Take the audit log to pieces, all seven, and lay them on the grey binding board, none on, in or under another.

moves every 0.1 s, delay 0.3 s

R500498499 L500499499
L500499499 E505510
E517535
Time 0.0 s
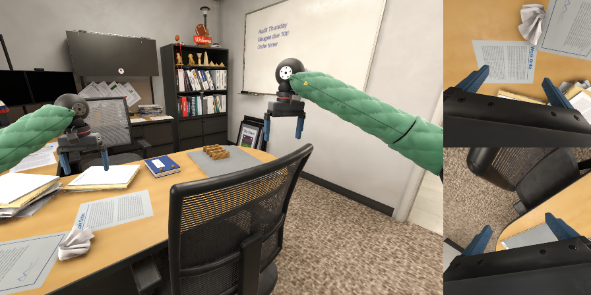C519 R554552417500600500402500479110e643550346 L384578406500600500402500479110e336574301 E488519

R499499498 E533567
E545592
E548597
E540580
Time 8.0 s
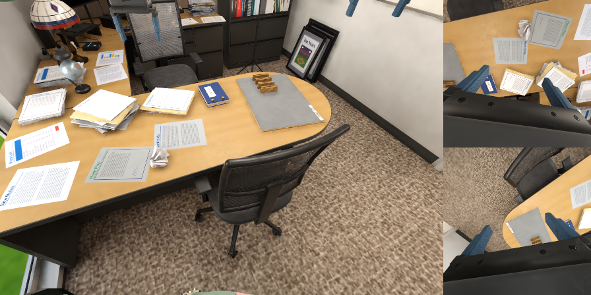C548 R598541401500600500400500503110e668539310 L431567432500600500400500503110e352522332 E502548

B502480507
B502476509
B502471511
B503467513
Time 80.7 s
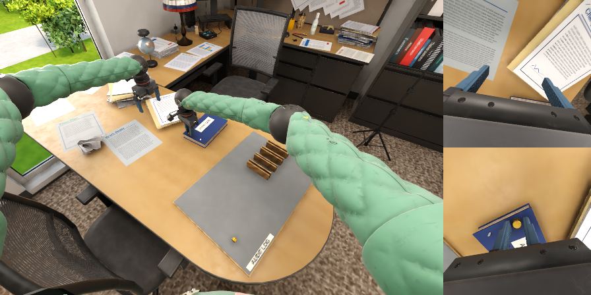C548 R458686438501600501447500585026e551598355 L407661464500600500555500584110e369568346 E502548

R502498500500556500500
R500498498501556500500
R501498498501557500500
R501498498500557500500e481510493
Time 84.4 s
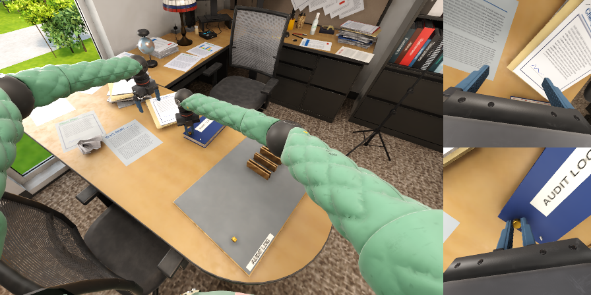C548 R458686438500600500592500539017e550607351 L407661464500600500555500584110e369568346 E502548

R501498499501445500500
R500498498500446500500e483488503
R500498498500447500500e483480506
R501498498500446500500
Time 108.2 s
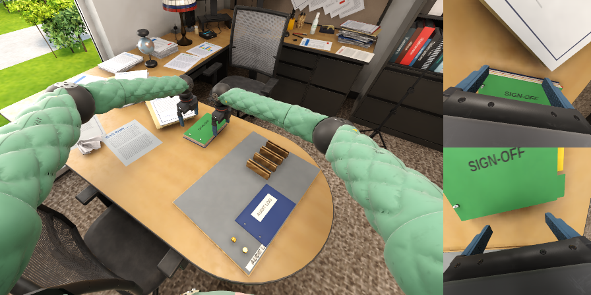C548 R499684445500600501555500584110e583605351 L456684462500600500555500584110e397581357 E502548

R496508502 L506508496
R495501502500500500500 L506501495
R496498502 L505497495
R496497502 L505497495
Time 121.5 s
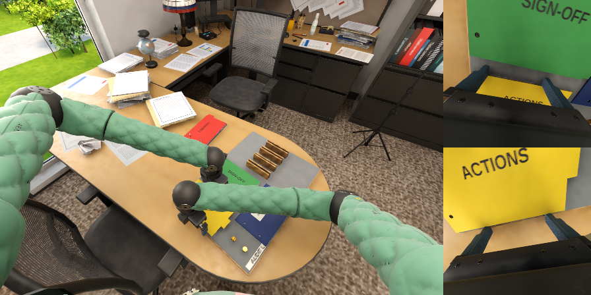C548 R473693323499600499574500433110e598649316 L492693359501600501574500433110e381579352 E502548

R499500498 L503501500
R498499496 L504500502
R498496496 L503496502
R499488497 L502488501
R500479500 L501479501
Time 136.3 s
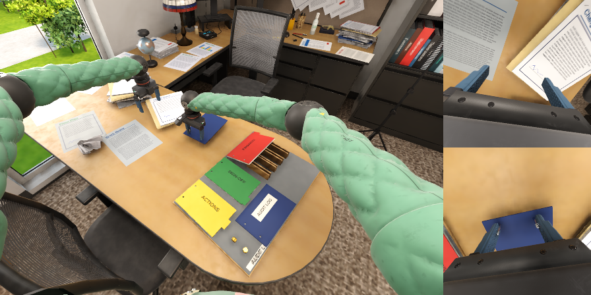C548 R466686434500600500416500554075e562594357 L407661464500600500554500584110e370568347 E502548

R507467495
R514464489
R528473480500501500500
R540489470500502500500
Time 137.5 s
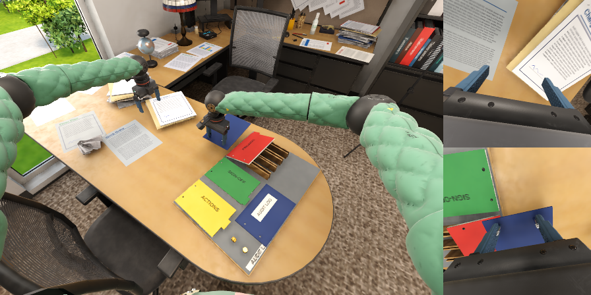C548 R497672411500600501419499558075e606586351 L406661464500600500554500584110e369568347 E502548

R547499465500502500500
R549499464500503500500
R547499465
R547499465499502499500
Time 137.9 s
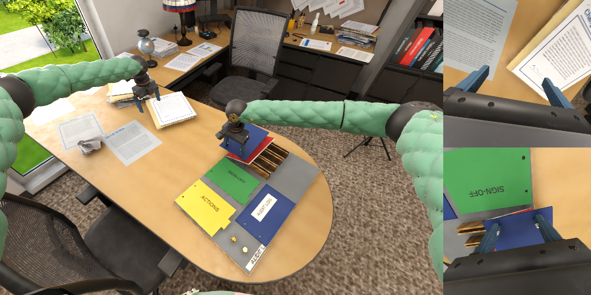C548 R516672396500600501421499561075e627585342 L406661465500600500554500584110e369568347 E502548

R547499465500503499500
R549499465
R547499465500502500500
R547500465
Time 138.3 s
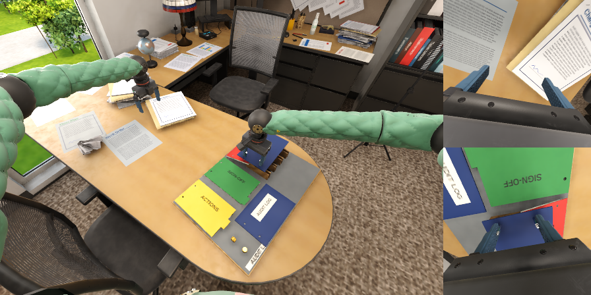C548 R536672382500600500423499564075e647583329 L406661465500600500554500584110e369568347 E502548

R543504468
R538510472500501499500
R522520483 L500499499
R509529492
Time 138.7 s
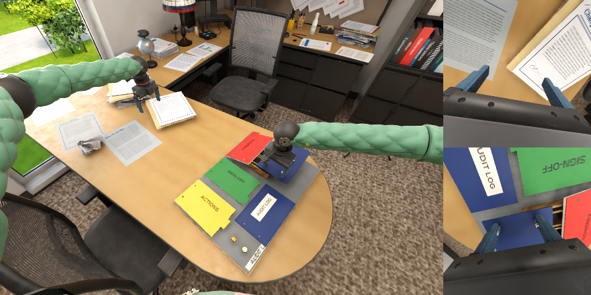C548 R556672367500600501425499566075e664581311 L406661465500600500554500584110e369568347 E502548

R501531498e492513507
R500527500e492511508
R500519499
R500513498
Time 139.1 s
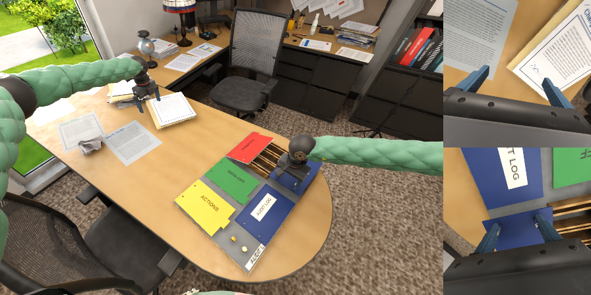C548 R567681360500600500426500567075e670583302 L405661465500600500554500584110e369568348 E502548

R499505499
hold
hold
R500498500500500500500
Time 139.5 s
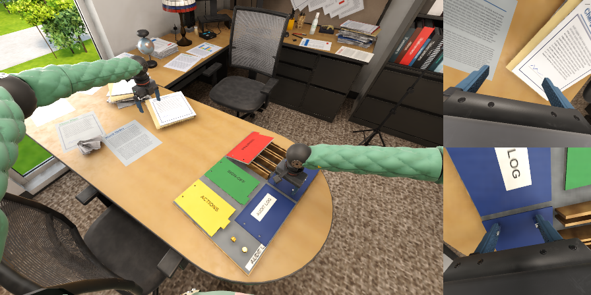C548 R567690359500600500426500567075e669586302 L406661465500600500554500584110e369568347 E502548

hold
hold
hold
hold
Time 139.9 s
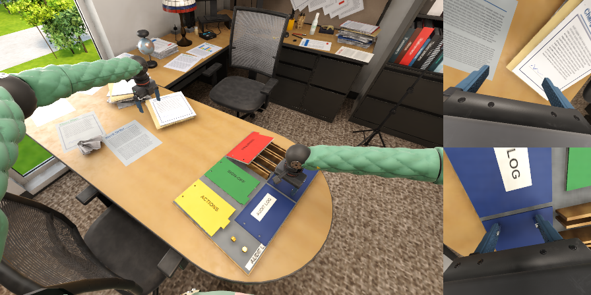C548 R567691360500600500426500567075e669586303 L406661465500600500554500584110e369568348 E502548

R499498499
hold
R499499499
hold
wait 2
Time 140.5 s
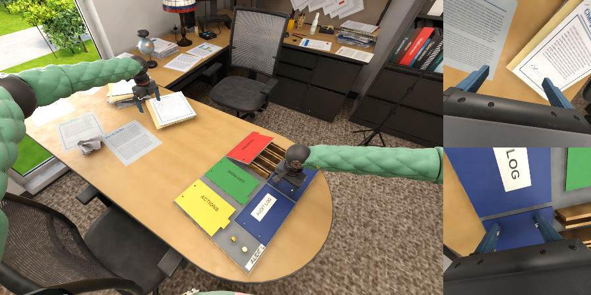C548 R567691360500600500426500567075e669586303 L406661465500600500554500584110e369568348 E502548

R500498500500500500526
hold
hold
hold
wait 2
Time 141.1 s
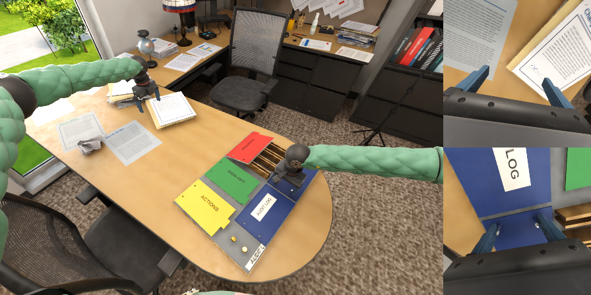C548 R567691360500600500426500567100e669586303 L406661465500600500554500584110e369568348 E502548

R500494499
R500485499
R500473498
R500462497
R501455492
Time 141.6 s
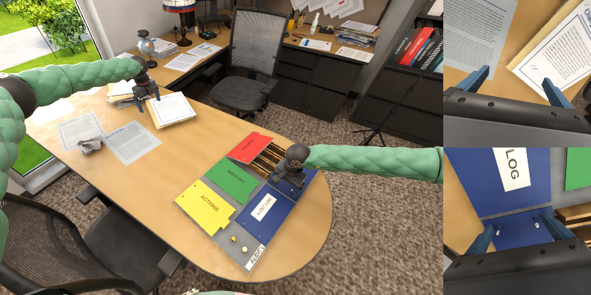C548 R567689360500600500426500567101e669585302 L406661465500600500554500584110e369568348 E502548

R502453482e510481492
R504458474e512481488
R505465469
R505475471
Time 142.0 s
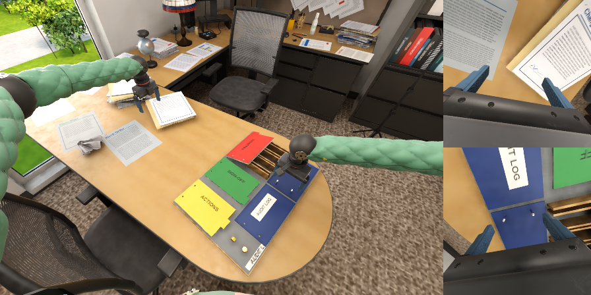C548 R567673358500600500426500567101e674578299 L406661465500600500554500584110e369568348 E502548

R503483479
R502490487
hold
hold
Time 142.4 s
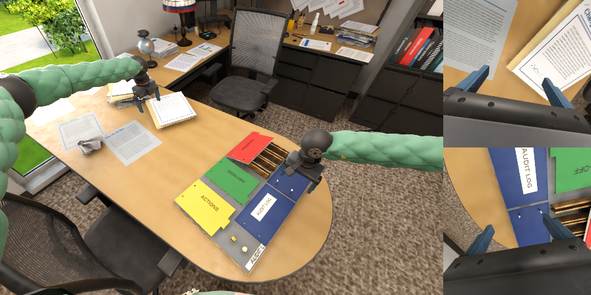C548 R569661347500600500426500567101e678573293 L406661465500600500554500584110e369568348 E502548

hold
hold
hold
hold
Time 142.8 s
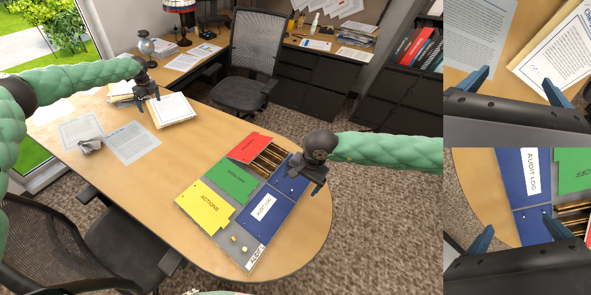C548 R569658344500600500426500567101e679572290 L406661465500600500554500584110e369568348 E502548

hold
hold
hold
hold
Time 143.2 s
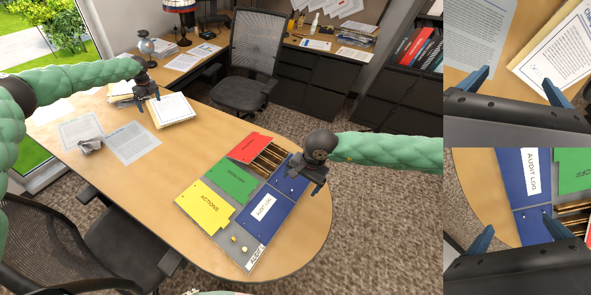C548 R569658344500600500426500567101e679572290 L406661465500600500554500584110e369568348 E502548

hold
hold
hold
hold
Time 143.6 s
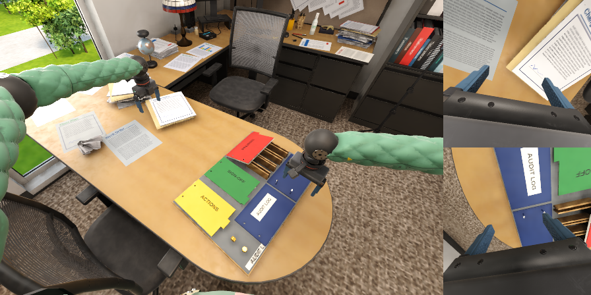C548 R569658344500600500426500567101e679572290 L406661465500600500554500584110e369568348 E502548

done
